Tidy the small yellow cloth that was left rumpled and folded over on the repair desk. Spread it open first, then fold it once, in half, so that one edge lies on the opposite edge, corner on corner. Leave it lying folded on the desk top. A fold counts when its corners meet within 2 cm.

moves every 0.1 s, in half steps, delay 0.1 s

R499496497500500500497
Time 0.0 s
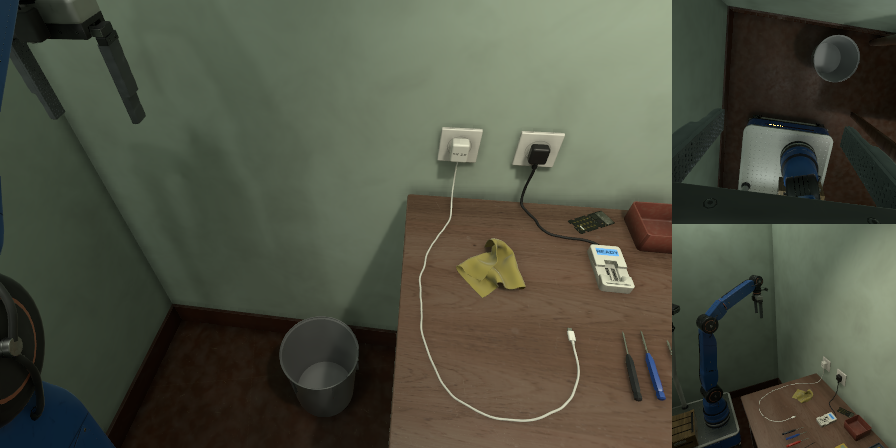C546 R410585395500600500598500482128

R511502497
R533510496500498500490
R560520495
R586528494500498500494
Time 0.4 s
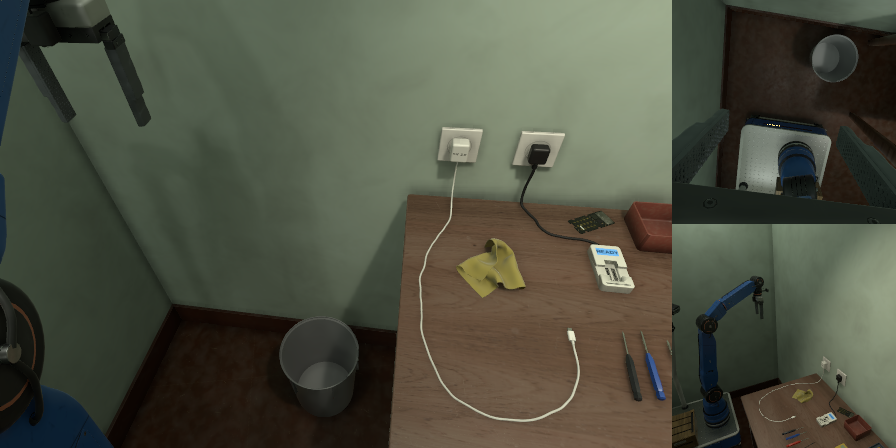C546 R417587395500600500599500483118

R601534493500496500500
R605536494501496498493
R605536494501496498500
R607536495501496498494
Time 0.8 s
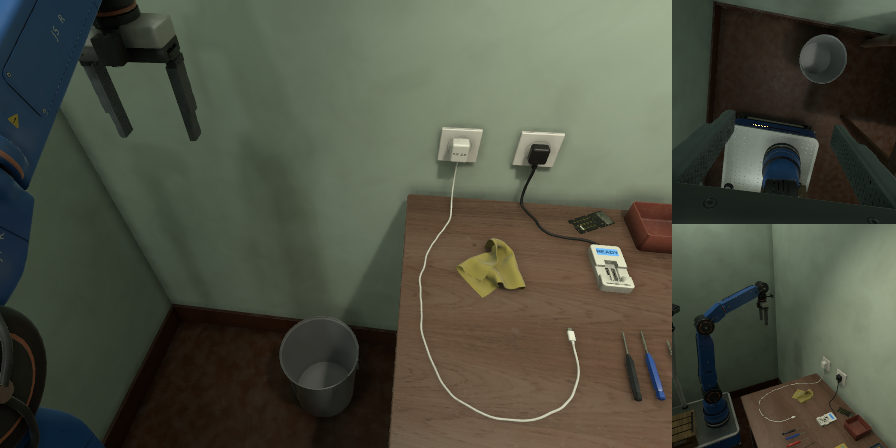C546 R435594394500600500599500486105

R608536493501496498500
R606536492501496498493
R605536494500496496500
R605536494500496496494
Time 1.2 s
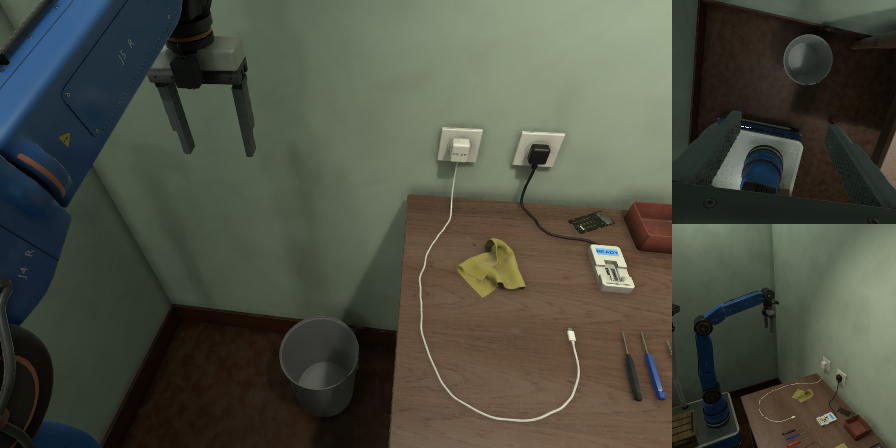C546 R457602393499600500599501489092

R607538495
R608538493501496498493
R607538495
R605536494499496497493
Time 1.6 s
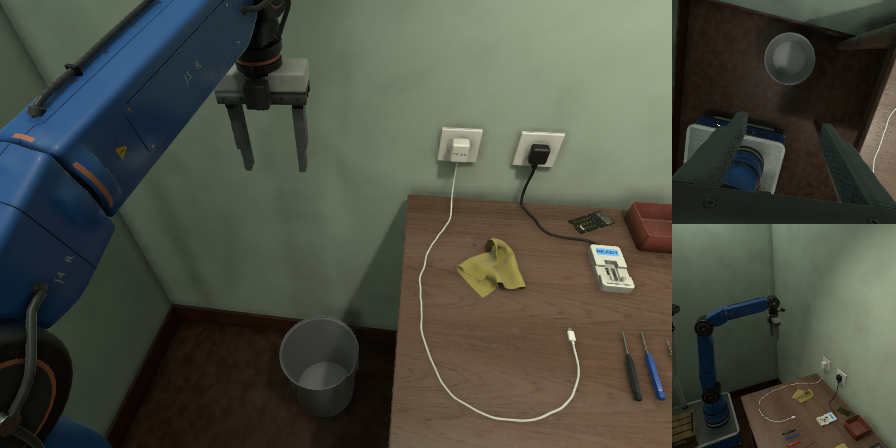C546 R479611392499600501600501491079

R605536494499496497500
R607536495499496497494
R607538495499496497500
R605538494499496497493
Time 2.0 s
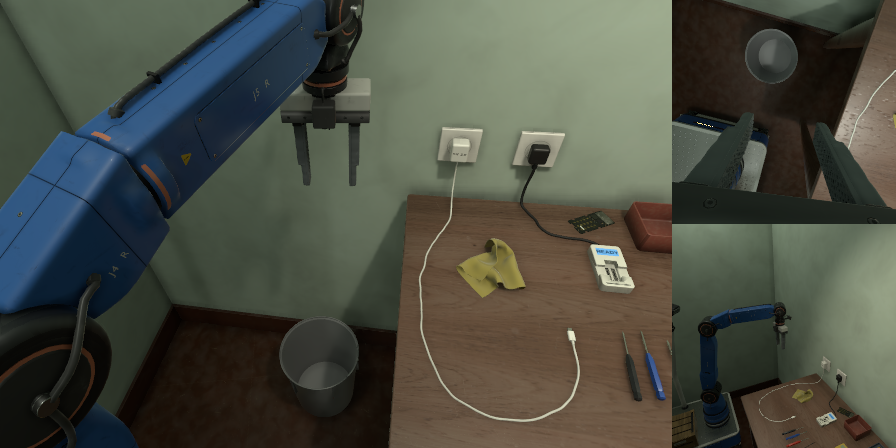C546 R501619391499600500600501494066

R605536494502496497500
R605536494501496498494
R607536495499496497500
R607538495499496497493
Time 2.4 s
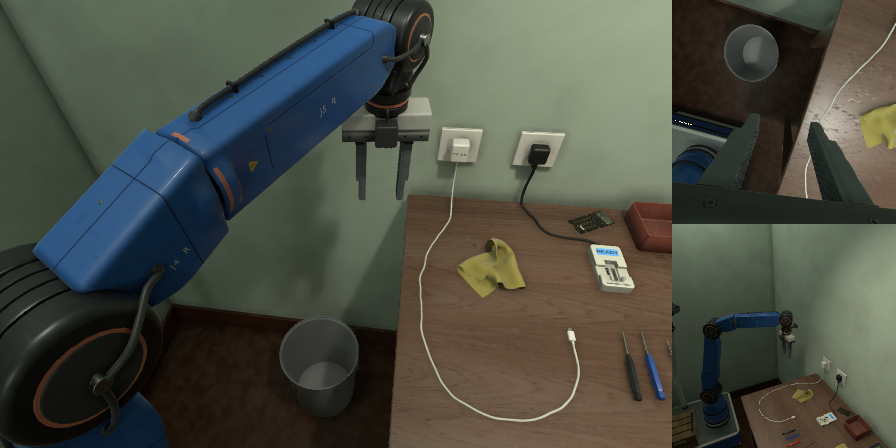C546 R522627390499600500600501497053

R605536494499496497500
R605536494501496498493
R604536495501496498500
R605536494499496497494
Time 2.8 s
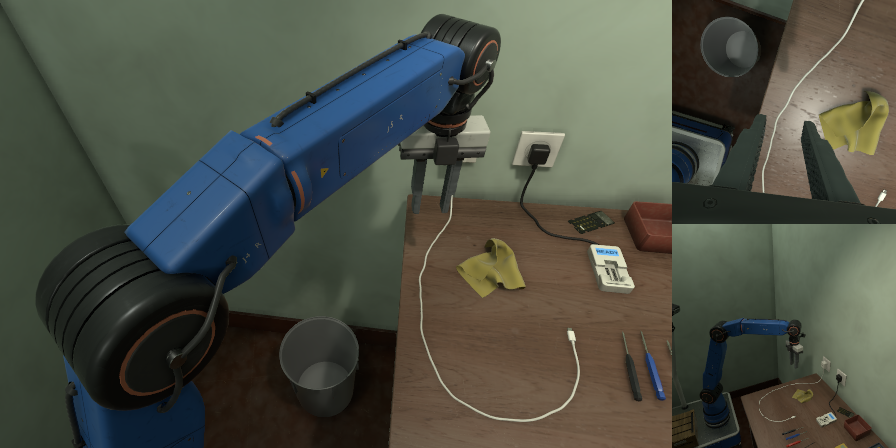C546 R544636389499600500600501500039

R604536495499496497500
R604536495501496498495
R598542494501496498500
R589550494499496497500
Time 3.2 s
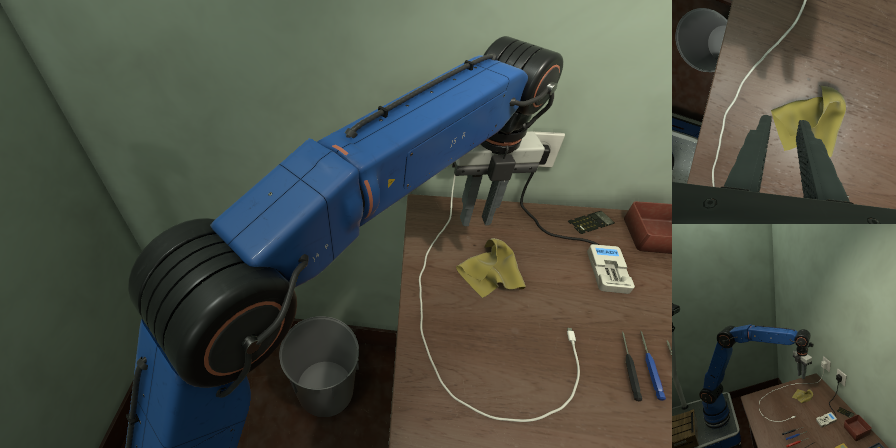C546 R566644388499600500600501503028

R560554495
R530552496
R505536499
R498514499501500498500
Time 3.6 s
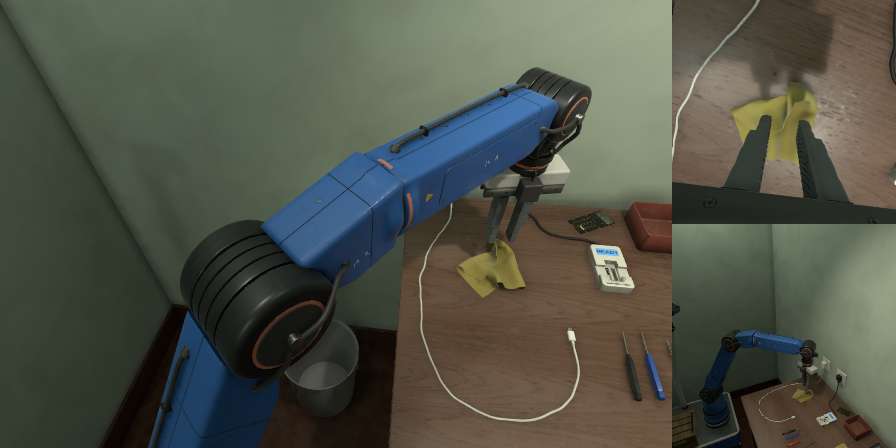C546 R577656388499600500600501504028

R496498500
hold
hold
R498496499
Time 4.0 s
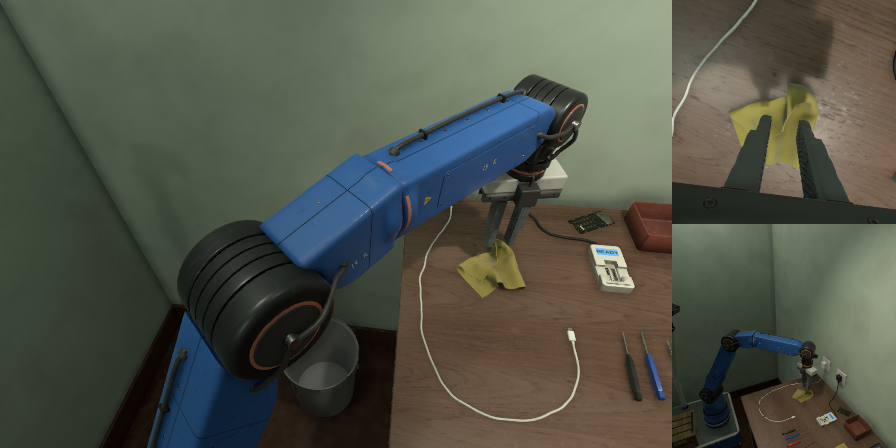C546 R577657388500600500600500504028

R498494499
R497492498
hold
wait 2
R498496499509500501500
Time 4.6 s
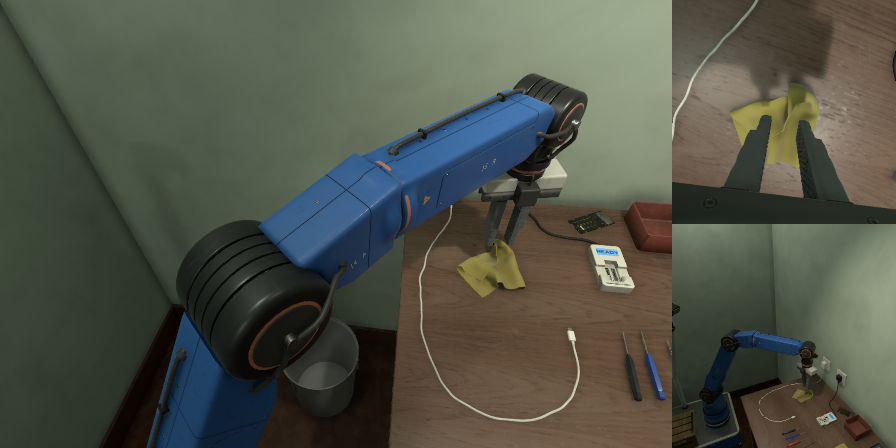C546 R577656388500600500600500504028

R498500499518500501500
R500502496528500500500
R502504497534500501500
R501506498538502501500
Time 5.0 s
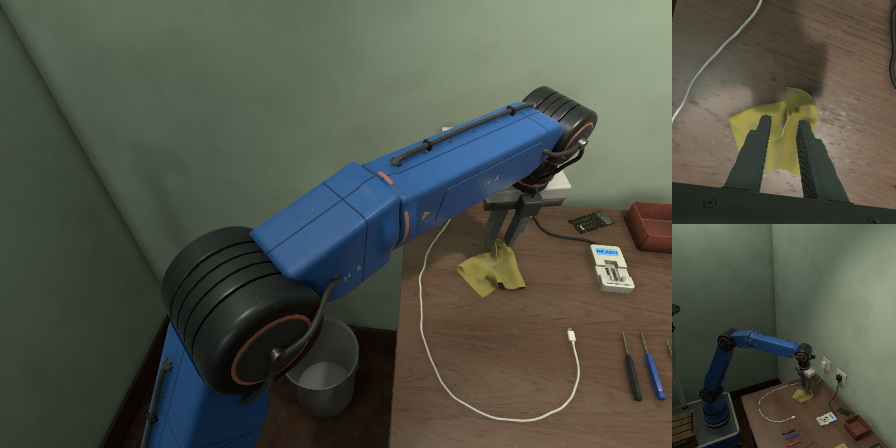C546 R577658388499599514600500505028

R501508498538502501500
R499514502534502501500
R500522504528500500500
R498534511516500500500
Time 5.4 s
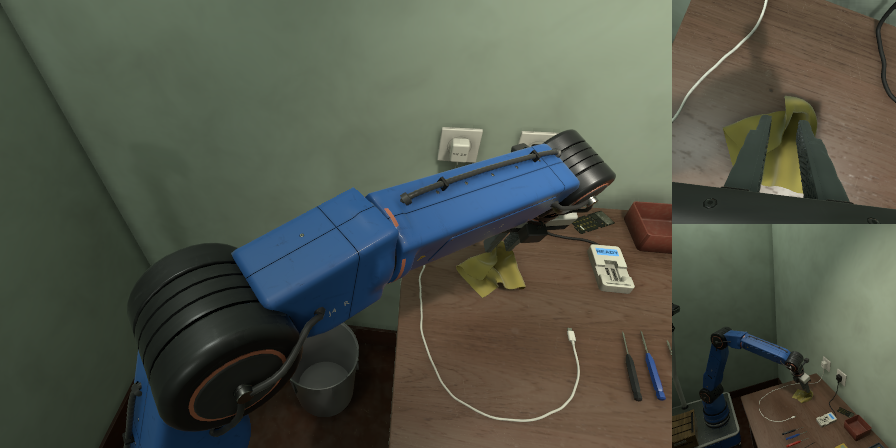C546 R577662388498592540600500504028

R497536512
R498526511
hold
hold
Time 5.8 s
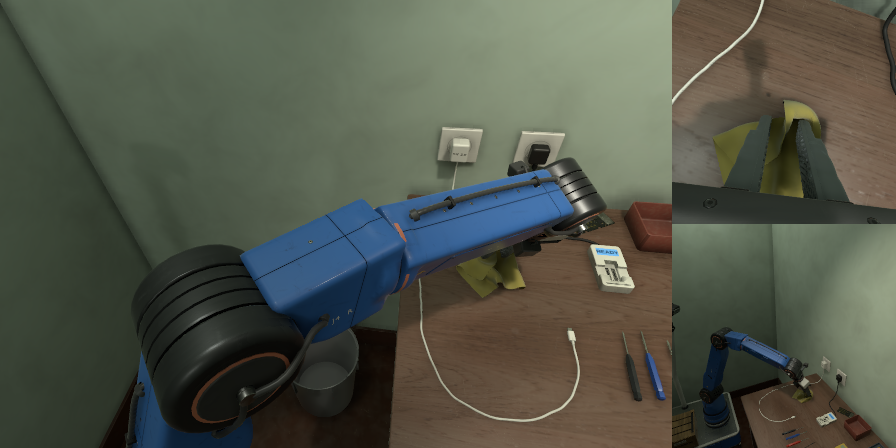C546 R578668390498591542600500504028

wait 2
R498496499
R498500499
R498504499
R498508499
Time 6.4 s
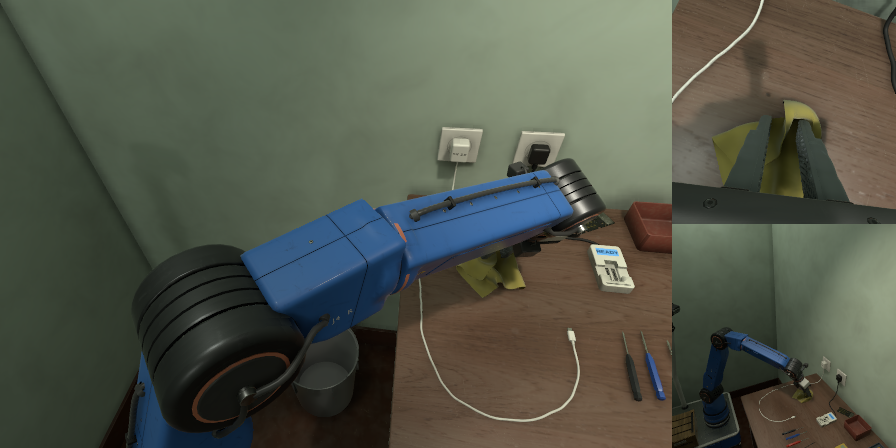C546 R577669390498591542600500504028

R498508499
R498506499
R497506498
R497508498
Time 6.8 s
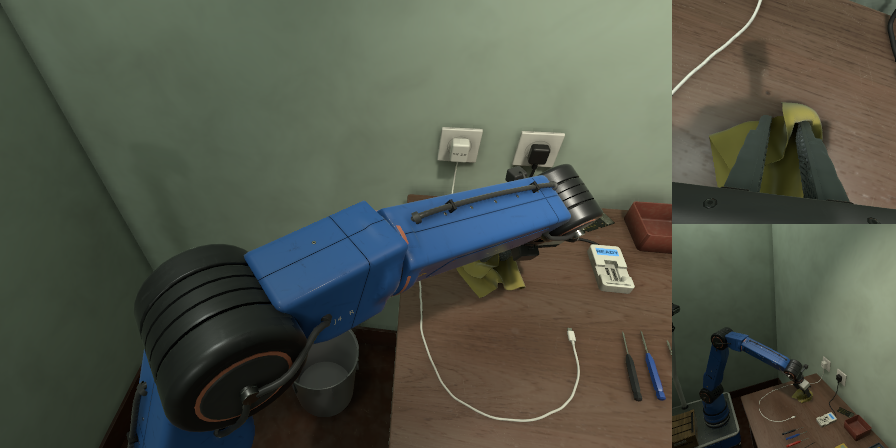C546 R578671390498591542600500504028

R498496499
hold
R498496499
hold
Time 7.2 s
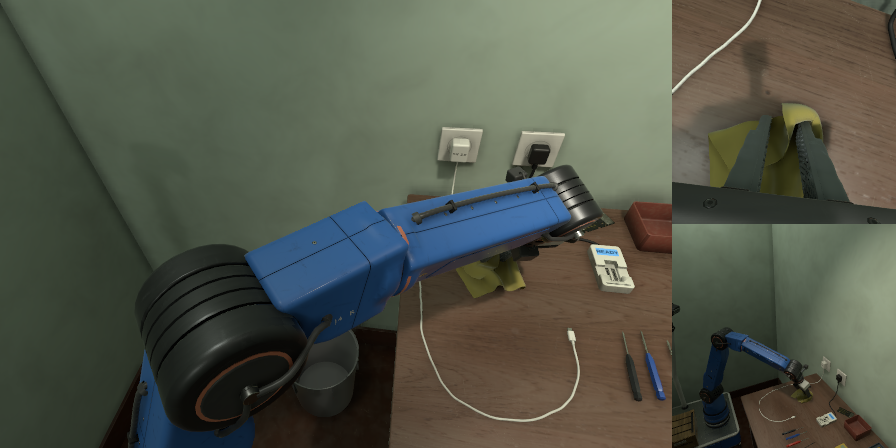C546 R578671390498591542600500504028

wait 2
R498492499
R498490499500500500490
R498490499500500500490
R498492499501500498490
hold
